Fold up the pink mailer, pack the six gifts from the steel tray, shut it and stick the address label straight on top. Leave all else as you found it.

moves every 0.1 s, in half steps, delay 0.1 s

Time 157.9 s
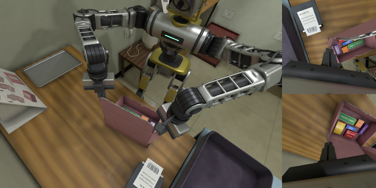C554 R474631333503598481600499509002e444588408 L534631302482598491451498587002e609563331

R526508519482540506500 L501508534486460508500e518490508
R524510517480538506500 L499512532484462512500e514496504
R524512517478536506500 L499514532482462514500e512500502
R524514517476536505500 L501516530482464516500e504498502
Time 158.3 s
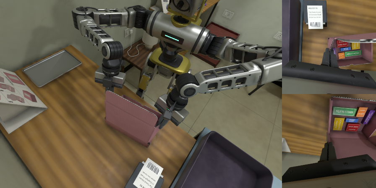C554 R479633337490594468598503480002e442588411 L534633308479594473427503569002e614561333

R524518517472534507500 L503520530480468520500e504504500
R524522519468528509500 L503524530476472523500e498512494
R522526520466522511500 L505528530474478523500e492516490
R518528520468516511500 L507530526474484521500e484518488
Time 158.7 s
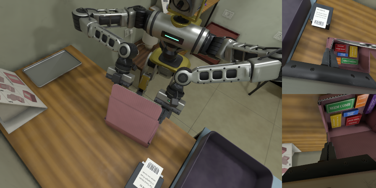C554 R484637341476584452590501457002e441590412 L534637315473583452413501550002e615561333

R514528518470508511500 L508530522476490519500e480522486
R512524516476502511500 L506526518480496514500e480524486
R508514508488500506500 L504518512490498508500
hold
